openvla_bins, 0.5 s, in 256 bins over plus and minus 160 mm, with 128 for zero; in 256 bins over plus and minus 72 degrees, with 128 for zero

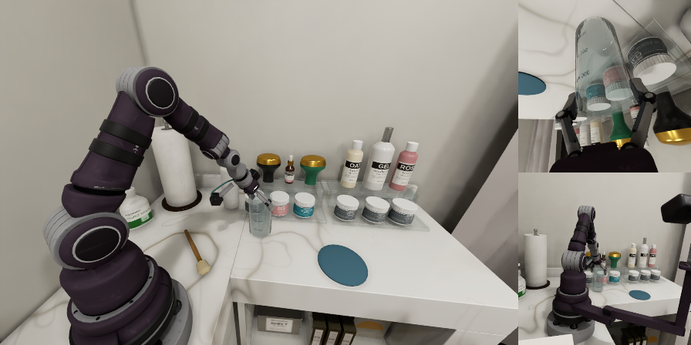R 5 84 533, 38 61 70, -69 -31 65, 67. Camera 418, 0 -90 -44

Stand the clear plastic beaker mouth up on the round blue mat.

126 103 114 128 128 128 158
